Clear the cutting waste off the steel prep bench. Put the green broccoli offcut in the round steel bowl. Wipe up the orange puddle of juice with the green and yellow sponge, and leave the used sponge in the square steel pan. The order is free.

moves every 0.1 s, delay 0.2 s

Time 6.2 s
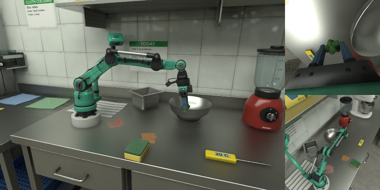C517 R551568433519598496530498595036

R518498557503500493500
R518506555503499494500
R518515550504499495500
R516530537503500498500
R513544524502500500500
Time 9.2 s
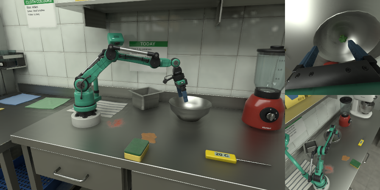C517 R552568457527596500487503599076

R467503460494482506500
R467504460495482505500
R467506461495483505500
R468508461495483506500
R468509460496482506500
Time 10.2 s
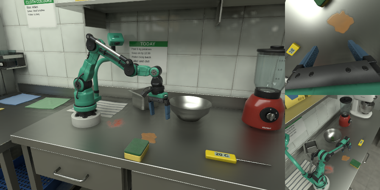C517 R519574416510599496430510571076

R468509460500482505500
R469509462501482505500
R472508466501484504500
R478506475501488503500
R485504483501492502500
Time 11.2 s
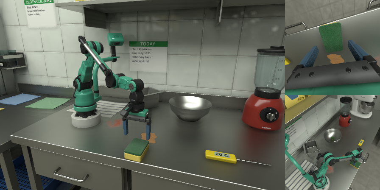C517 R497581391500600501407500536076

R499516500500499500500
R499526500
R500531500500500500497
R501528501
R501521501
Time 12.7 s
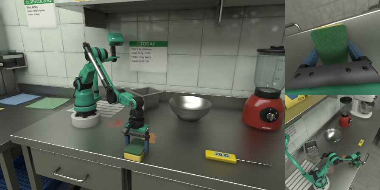C517 R497596391500600501407500536065

hold
R500499500500500500497
R500496500
R500492500500500500497
R500484500
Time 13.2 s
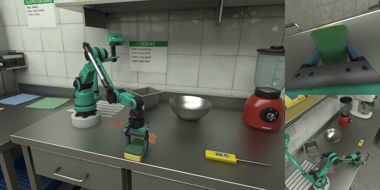C517 R497595391500600501407500536059

R499479500500500500497
R499481500
R500487500500500500497
hold
R500498500500500500497
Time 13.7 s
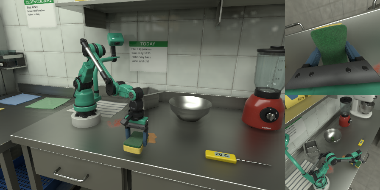C517 R497587391500600501407500536054

hold
R500500500500500500497
R501500500
R505501502500502500497
R511502505500506500500
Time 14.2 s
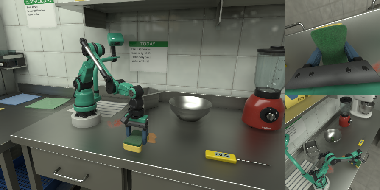C517 R497586391500600501407500536052

R520503510500511500497
R529504514500515500500
R535504516500518500497
R536504517500519500500
R535506517500519500497
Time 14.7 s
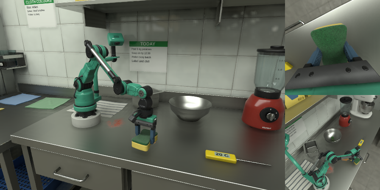C517 R506588395500600500414500551049

R532509516500517499500
R521516514500513499497
R510521512500508500500
R497517513500503500497
R489508516
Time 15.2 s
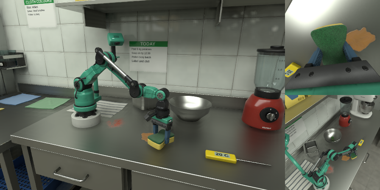C517 R521593403500600500432500573048

R484502519500500500497
R482502520
R481501521501500500497
R481501521
R481501521500500500497
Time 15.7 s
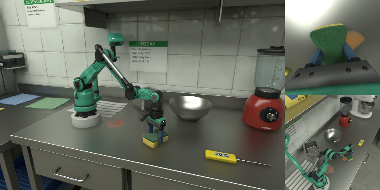C517 R516596411501600500433501575046

R482501521
R482501520500500501497
R481501520501500501500
R481501520501499501497
R482500520
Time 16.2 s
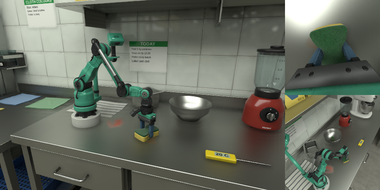C517 R507596421501600500434501575045

R486491517500500500497
R489480515
R495469519501500500497
R499463525
R501470522500499500497
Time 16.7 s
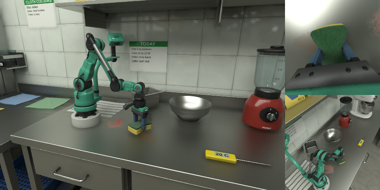C517 R499591431501600500433501575044

R501479516
R501490508500500500497
hold
R500500501500500500497
R500500500
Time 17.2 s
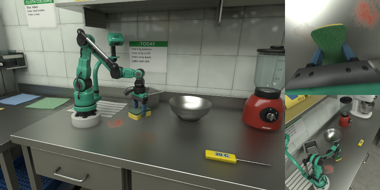C517 R499580439501600500433501574043

R500499501500500500497
R501496507
R502493516
R503486529500501500500
R504480541500502500497
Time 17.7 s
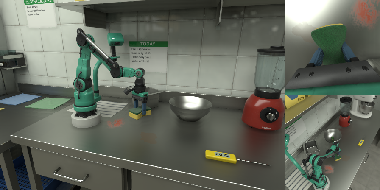C517 R499579441501600500433501574043

R505476550501503500500
R506477553501503500500
R506481555
R506486558500502500500
R506493559500503500500
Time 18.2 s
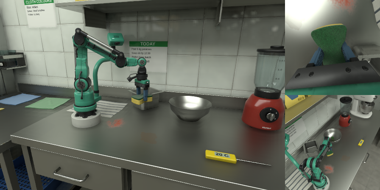C517 R502568464501600500436500577042

R506497561501503500500
R507500561501503500500
R507501559501503500500
R507501558501503500500
R506500554
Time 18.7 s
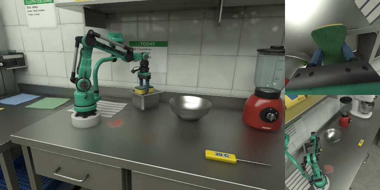C517 R505565494501600500440500580042

R505500542500502500500
R503501527
R502501513
hold
hold
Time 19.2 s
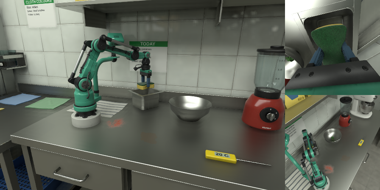C517 R507565515500600500442501582042

hold
R500508498
R500518497500499500500
R500533496
R500546497500499500500
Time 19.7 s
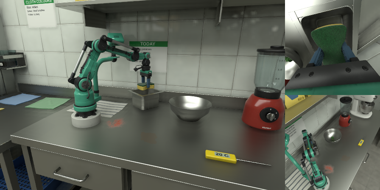C517 R507567515501600500442500582042

R500552498
R500548499
R500536500
R500523500500500500534
R500511500
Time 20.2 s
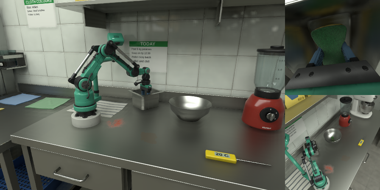C517 R507589514501600500441500581042

hold
hold
hold
hold
hold
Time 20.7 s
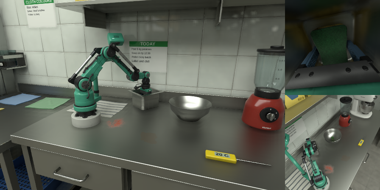C517 R507595514501600500441500581068

hold
R500494500
R500486500
R500474500
R500464501
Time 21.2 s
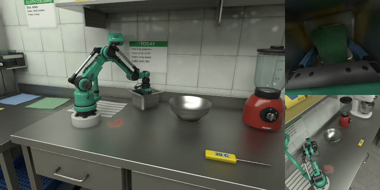C517 R507593514501600500441500581076

R500455501
R499452500
R499454500
R500457500
R500467500
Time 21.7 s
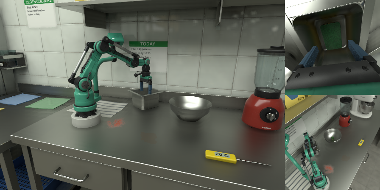C517 R507573514501600500441500581076

R500480499
R500491500
hold
hold
hold
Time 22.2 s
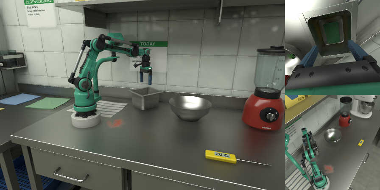C517 R507561514501600500441500581076

hold
hold
hold
hold
hold
